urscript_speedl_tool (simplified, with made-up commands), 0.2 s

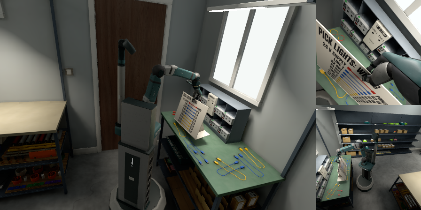R 390 588 1451, -26 96 -12, 87 29 40, 0, tips 15 40 124, 20 51 125, 2 50 124. Base. Camera 918, 4 41 91, 100 -10 0

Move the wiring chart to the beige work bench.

speedl(in_tool([0.000, 0.000, 0.000, 0.00, 0.00, 0.00]), a=5)
rq_move(255)
set_thumb([0.000, 0.000, 0.000])
set_index([0.000, 0.000, 0.000])
set_middle([0.000, 0.000, 0.000])
set_base([0.000, 0.000, 0.03])
